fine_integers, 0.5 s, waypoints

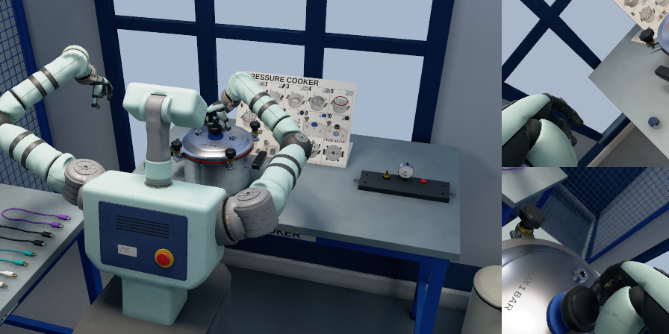R 579 43 1044, 0 -1 -100, 24 97 -1, 32, tips 13 9 92, 13 70 92, 6 37 63. L 474 380 1141, -1 0 -100, -100 0 1, 37, tips 13 -5 95, 13 -73 96, 6 -36 62. Base. Camera -988 -570 1924, 81 26 -52, 30 -96 -1
57850,4340,104420,-3869,-31171,131,3158,1286,905,9167,1255,6964,9229,564,3681,6252,47436,38021,114118,22210,-22121,-110,3731,1288,-484,9531,1304,-7306,9609,564,-3645,6233,0,0,0

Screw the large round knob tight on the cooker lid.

57812,4668,104329,3697,-31189,43,2486,1350,1505,9026,1336,6408,9027,565,3642,6213,47447,38091,114090,22209,-22123,-113,3725,1312,-423,9575,1300,-7309,9603,565,-3654,6174,3,0,1
